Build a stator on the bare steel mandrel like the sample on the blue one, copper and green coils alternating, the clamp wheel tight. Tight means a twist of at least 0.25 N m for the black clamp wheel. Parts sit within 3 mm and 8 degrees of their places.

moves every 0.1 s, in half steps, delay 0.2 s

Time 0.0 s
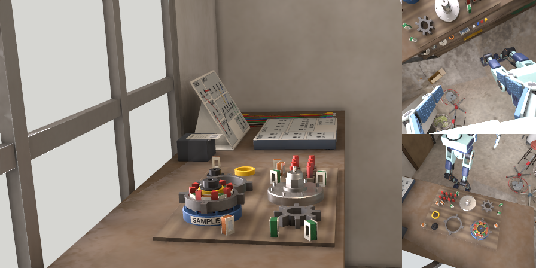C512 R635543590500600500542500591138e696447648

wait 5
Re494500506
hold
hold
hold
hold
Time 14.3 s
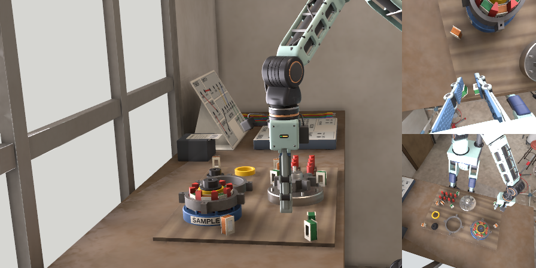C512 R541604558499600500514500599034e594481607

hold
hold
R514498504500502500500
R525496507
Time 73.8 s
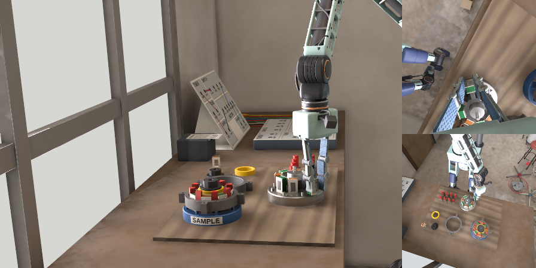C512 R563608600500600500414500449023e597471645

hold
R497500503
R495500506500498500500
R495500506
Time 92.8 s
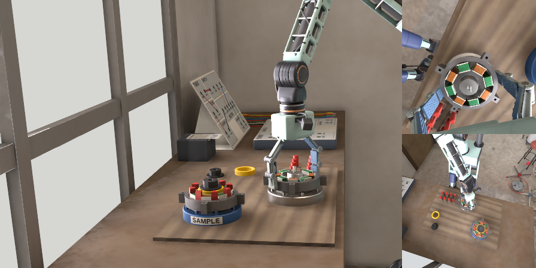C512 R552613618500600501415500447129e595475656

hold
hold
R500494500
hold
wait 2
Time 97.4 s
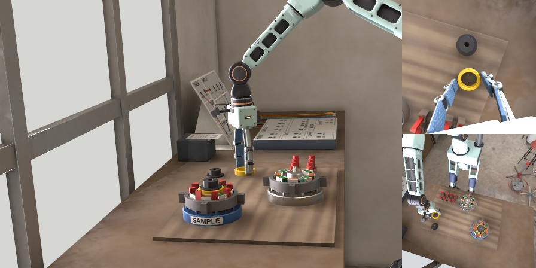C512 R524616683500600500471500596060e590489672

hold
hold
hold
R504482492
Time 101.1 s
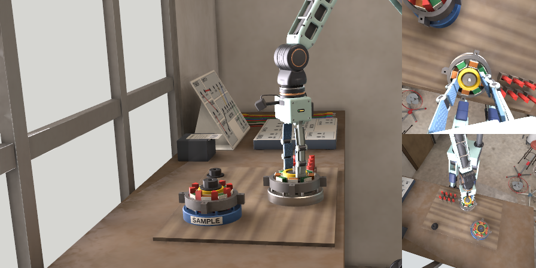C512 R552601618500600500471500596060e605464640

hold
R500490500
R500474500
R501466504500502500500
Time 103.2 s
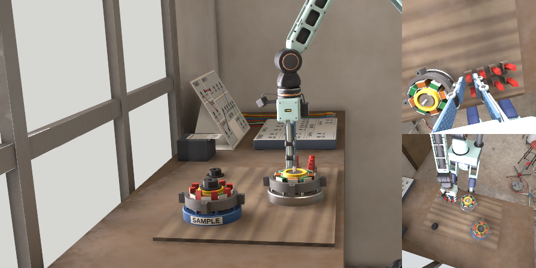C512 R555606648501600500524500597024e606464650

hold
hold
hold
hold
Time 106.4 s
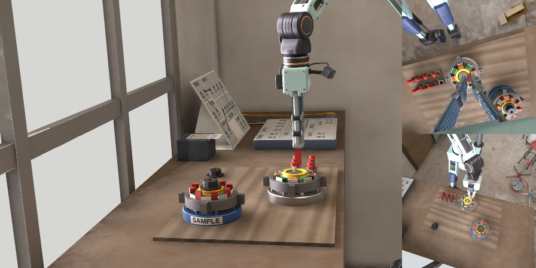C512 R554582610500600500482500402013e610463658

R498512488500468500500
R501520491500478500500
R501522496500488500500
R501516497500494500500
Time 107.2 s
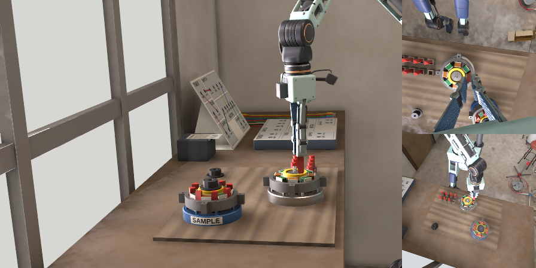C512 R554586606500600500516500401013e604468660

R501508502500502500500
R501516502
R501528502
R499540503
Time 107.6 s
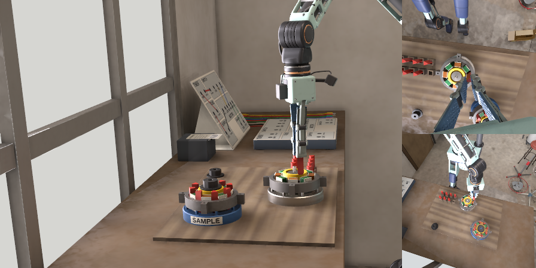C512 R554588606500600500515500401013e604468660

R498544501
R499542498
R500532500
R500518500
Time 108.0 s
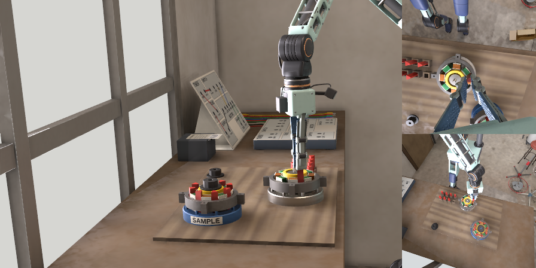C512 R554597607500600500515500401013e599473659

R500508500
hold
hold
hold
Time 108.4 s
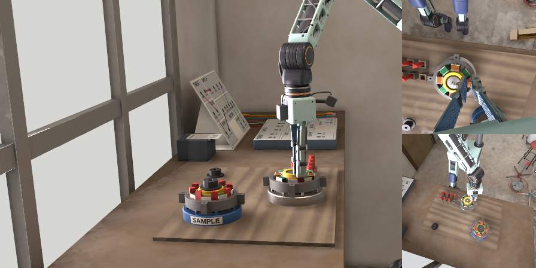C512 R554600607500600500515500401013e597474659

R500500500500500500514
R500500500500500500507
hold
hold
R500490500500502500500
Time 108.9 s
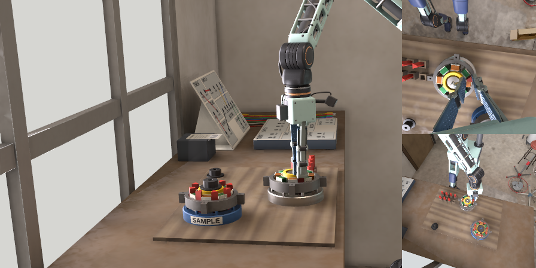C512 R554600607500600500515500401020e597474659

R501474502500506500500
R502470506500512500500
R503480510500522500500
R504490511500534500500
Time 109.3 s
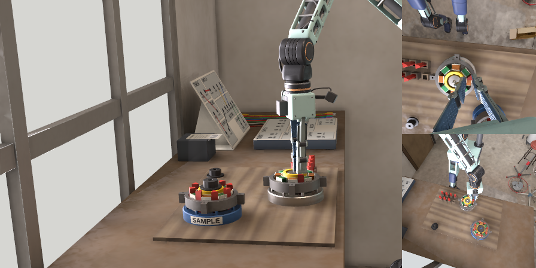C512 R554596607500600500510500401020e600471659

R505496515500544500500
R508498520500554500500
R510500524500564500500
R509500529500576500505
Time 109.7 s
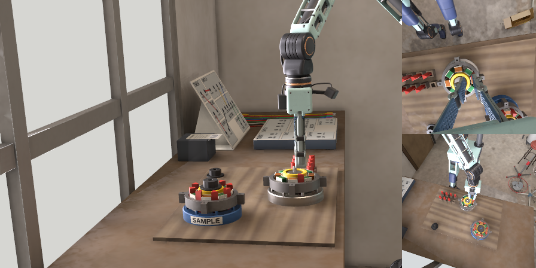C512 R555594610499600500483500401020e603468658

R511500534502586499500
R511500536501594497500
R512500538500600500500
R512500540500604500500
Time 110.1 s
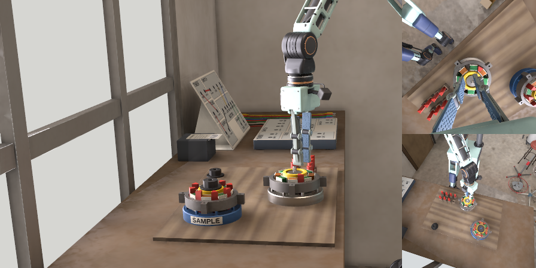C512 R557594618500600500424500436025e609463654

R512498540500604500500
R512500540500604500500
R513500542500604500500
R512500540500604500500
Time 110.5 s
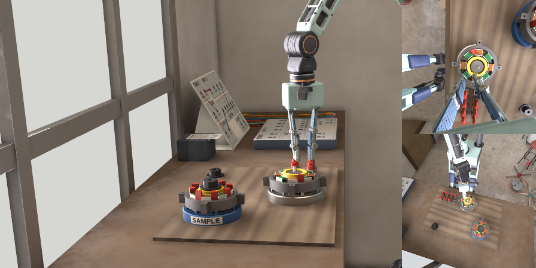C512 R560594626500600500400500499025e613459651

R512500538501604497500
R514500538501602497500
R512500538500598500500
R511500534500588500500
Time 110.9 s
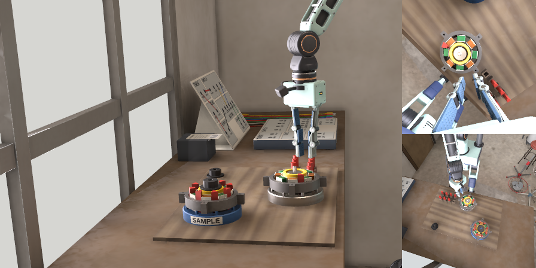C512 R563594635501600500430500571025e617457648

R509500531502580499500
R508500525502568499500
R506502521500556500500
R505518517500546500500
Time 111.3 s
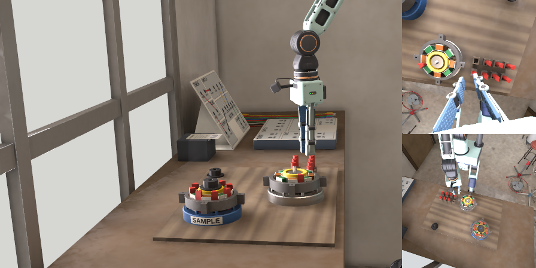C512 R566594642500600500493500600025e620455645

R504542513500536500500
R503554510500524500500
R502548506500514500500
R501530502
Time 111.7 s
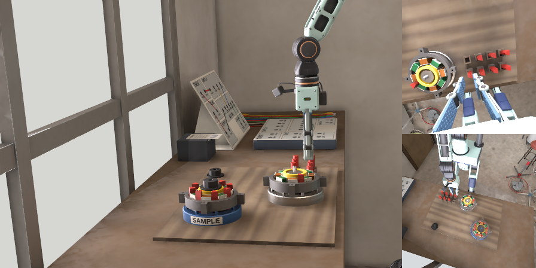C512 R567600645500600500519500598025e617457645

R501512502
R500502500
hold
R500500500
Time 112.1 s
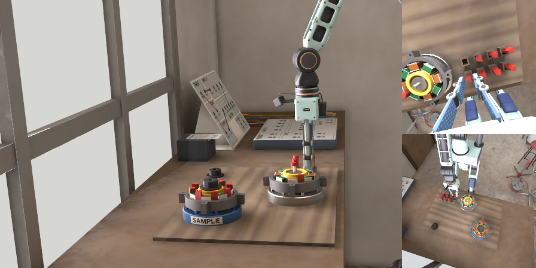C512 R567606646500600500523500597025e611460646

R500500500500502500475
hold
hold
hold
hold
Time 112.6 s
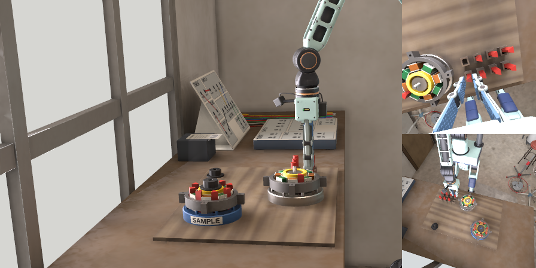C512 R567606646500600500524500597014e611460646

hold
R500490500
R502472499
R501448497500504500500
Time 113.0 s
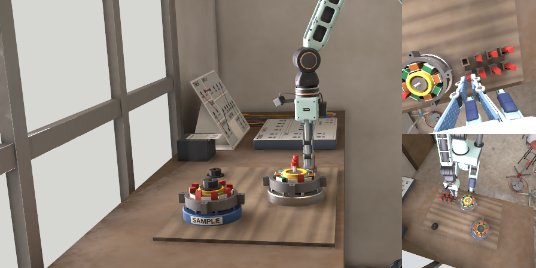C512 R567606646500600500524500597013e612460645

R500424492500512500500
R497420484500526500500
R496436474499542498500
R493462464499560498500
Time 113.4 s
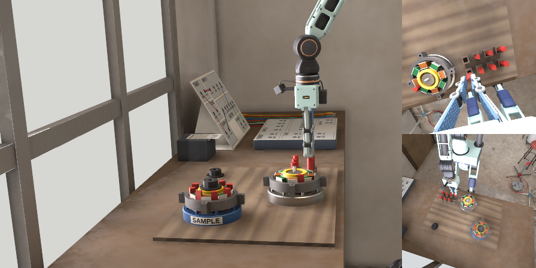C512 R567593644499600500530500595013e624453643

R492486454499578498500
R494498445500588500500
R492500442500594500500
R492498442500596500500
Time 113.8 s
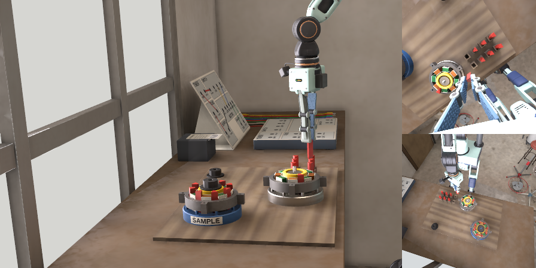C512 R566586636500600500573500569013e626452637

R492500440500598500500
R492500442498596501500
R494500445498592501500
R493500452500580500500
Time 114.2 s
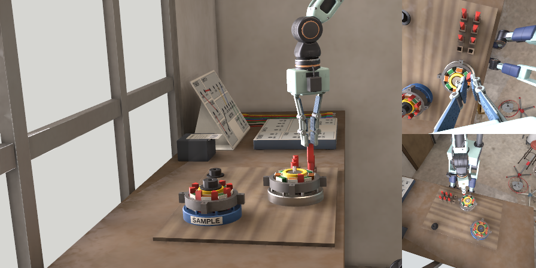C512 R564586623500600500600500503013e625453630

R495502462500564500500
R496504472500548500500
R497506482498530501500
R499506490500516500500
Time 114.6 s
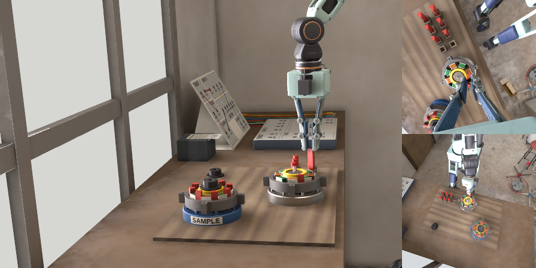C512 R562586613500600500589500454013e624454625

R499502498500508500500e497500505
R500500500
hold
hold
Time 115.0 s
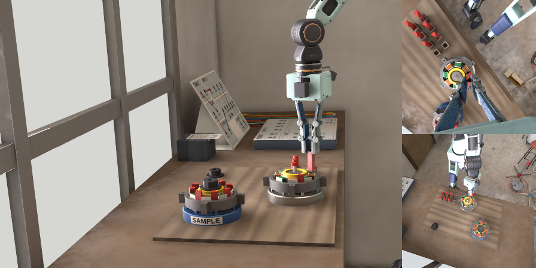C512 R562587611500600500580500440013e623454624

R500508500
R501518502
R503530501
R502540499
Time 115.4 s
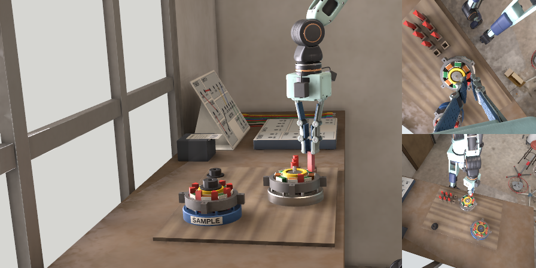C512 R562587611500600499580500440013e622455624

R500544500
R500542500
R500532500
R500518500
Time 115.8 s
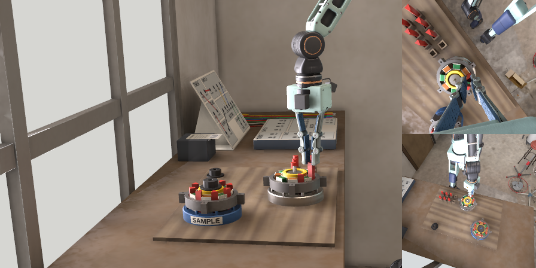C512 R562595611500600500580500440013e617457622

R500508500
hold
hold
R500500500500500500514
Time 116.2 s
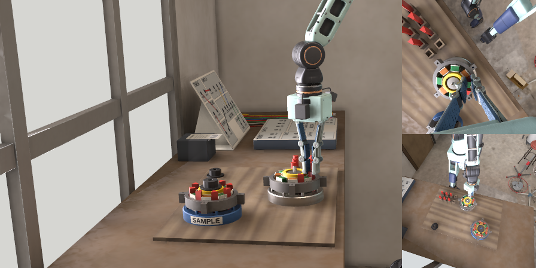C512 R562600611500600500580500440013e614459621

R500500500500500500507
hold
hold
R500492500
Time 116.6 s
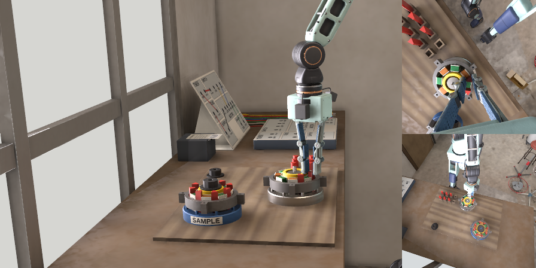C512 R562600611500600500580500440020e614459621

R499476503500496500500
R499470511500486500500
R496476522500474500500
R496488535500458500505
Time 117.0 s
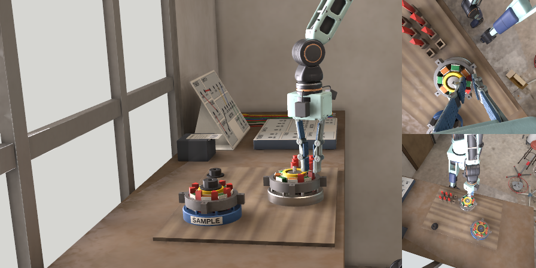C512 R562597612500600500582500443020e617458623

R494496550500438500500
R493500565500422500500
R492500576500408500500
R492500582500400500500
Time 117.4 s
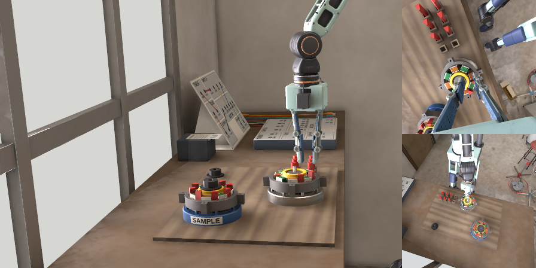C512 R561594621500600500597500477025e617457630

R492500582500398500500
R491500580500398500500
R491500580502400499500
R493502573502410499500
